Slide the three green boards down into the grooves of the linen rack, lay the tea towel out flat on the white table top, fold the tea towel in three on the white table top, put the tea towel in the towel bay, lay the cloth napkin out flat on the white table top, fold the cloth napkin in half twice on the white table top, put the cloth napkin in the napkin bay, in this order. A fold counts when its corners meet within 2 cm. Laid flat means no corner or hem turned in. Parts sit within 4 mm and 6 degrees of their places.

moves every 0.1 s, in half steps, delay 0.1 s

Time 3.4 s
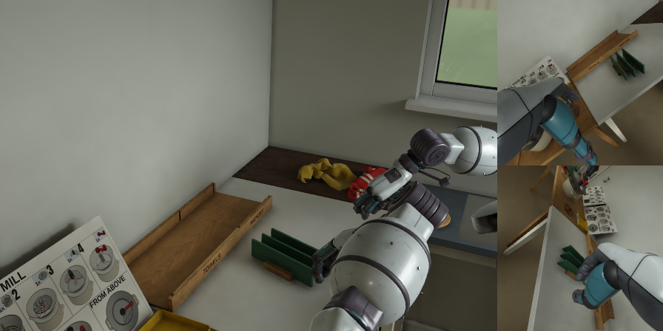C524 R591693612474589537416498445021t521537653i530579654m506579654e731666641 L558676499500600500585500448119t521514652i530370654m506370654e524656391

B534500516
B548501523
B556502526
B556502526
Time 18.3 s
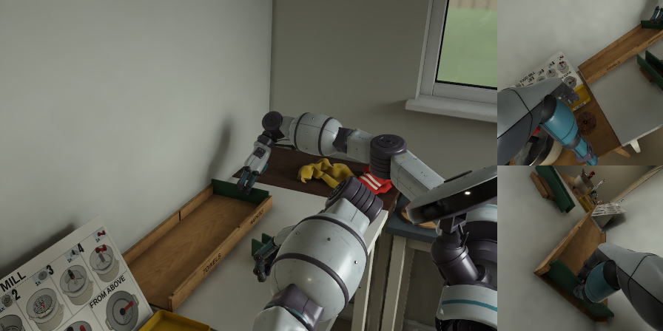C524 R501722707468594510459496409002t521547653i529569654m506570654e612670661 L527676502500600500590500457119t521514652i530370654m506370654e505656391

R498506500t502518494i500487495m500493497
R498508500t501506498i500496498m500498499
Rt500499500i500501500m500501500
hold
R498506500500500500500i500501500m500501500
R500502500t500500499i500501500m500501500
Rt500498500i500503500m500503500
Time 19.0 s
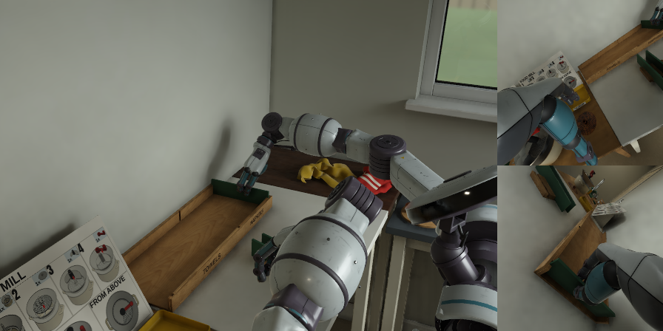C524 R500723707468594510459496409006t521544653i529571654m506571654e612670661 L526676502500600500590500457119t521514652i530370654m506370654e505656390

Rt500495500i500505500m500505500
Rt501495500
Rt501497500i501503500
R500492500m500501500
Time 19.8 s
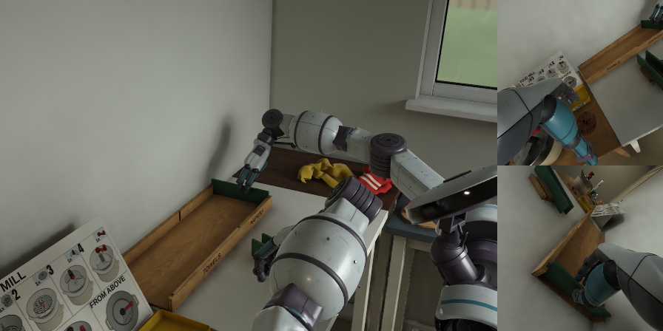C524 R501717706468594510459496409017t521539653i530576654m506576654e613666660 L526676502500600500590500457119t521514652i530370654m506370654e505656391

R528436442
R537456422
R542474411500502500500
R541488403498506500500
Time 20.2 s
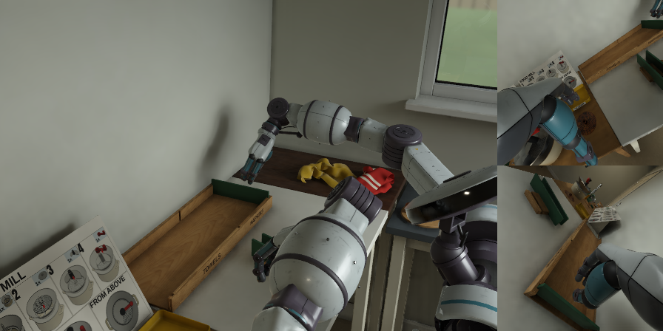C524 R506705694468594511458497409017t521539653i530576654m506576654e631661664 L527676502500600500590500457119t521514652i530370654m506370654e505656390

R539498398498508500500
R537500398498510500500
R535502398500510500500
R533502398500510500500
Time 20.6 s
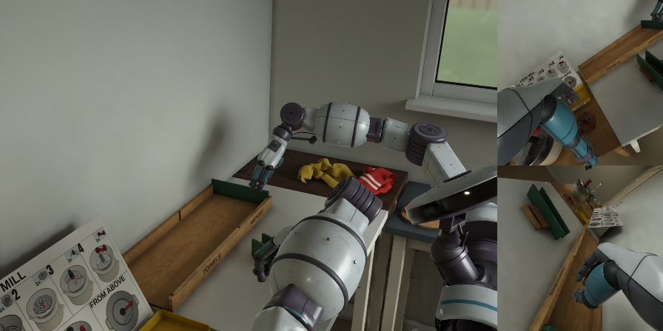C524 R514704674469594514452498412017t521539653i530576654m506577654e649661665 L527676502501600500590500457119t521514652i530370654m506370654e505656390

R531504398498510500500
R531504400498510500500
R531502400498510500500
R529500398500510500500
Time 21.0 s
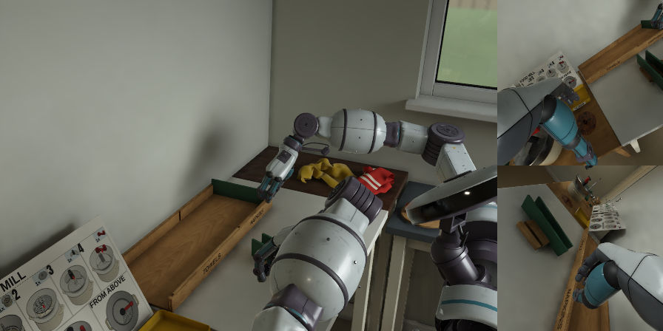C524 R520705657471594517446498416017t521539653i530576654m506577654e658661665 L527676502501600500590500457119t521514652i530370654m506370654e505656390

R529502396500510500500e532508498
R529500396500510500500
R529502398500510500500
R531502398500510498500
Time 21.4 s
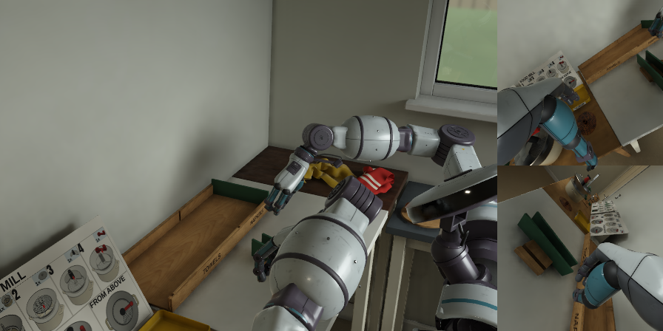C524 R526705636472594520440499420017t521539653i530576654m506577654e665662665 L527676502500600500590500457119t521514652i530370654m506370654e505656390

R531502398500512498500
R533506400500512500500
R535512404500510500500
R531526420498506500500
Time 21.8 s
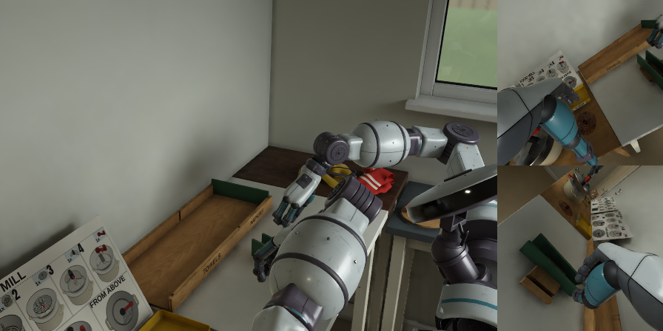C524 R534706613475594524433500426017t521539653i530576654m506577654e667660664 L526676502500600500590500457119t521514652i530370654m506370654e505656390

R524544441e500512502
R517550461498500500500
R512544477
R507526486
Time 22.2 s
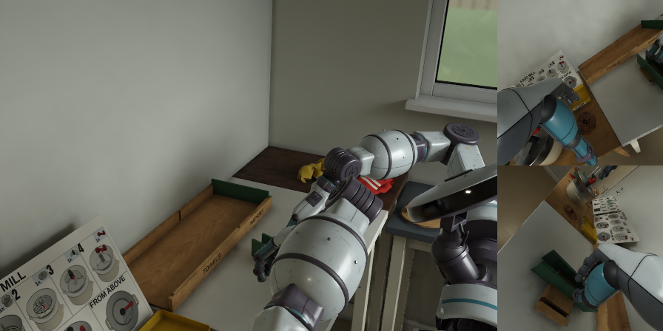C524 R539714602475594524431500427017t521539653i530576654m506577654e667662664 L527676502500600500590500457119t521514652i530370654m506370654e505656390

R505512492
hold
hold
hold
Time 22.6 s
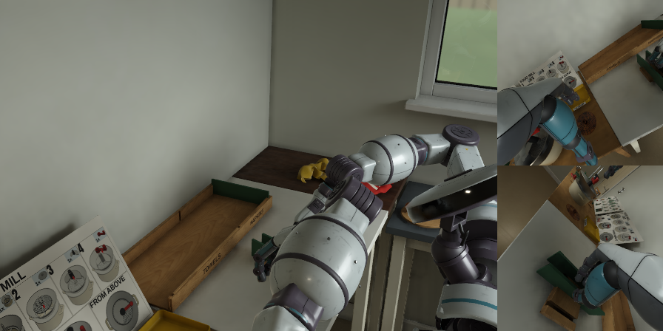C524 R539716601475594524431500427017t521539653i530576654m506577654e667662664 L527676502500600500590500457119t521514652i530370654m506370654e505656390

R500506502
R500514502
R500524502
R500528500
R500524500
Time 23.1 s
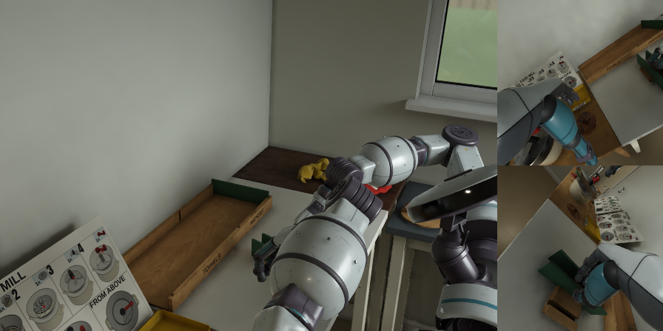C524 R539719601475594524431500427017t521539653i530576654m506577654e667663665 L527676502500600500590500457119t521514652i530370654m506370654e505656390

R500518500
hold
hold
hold
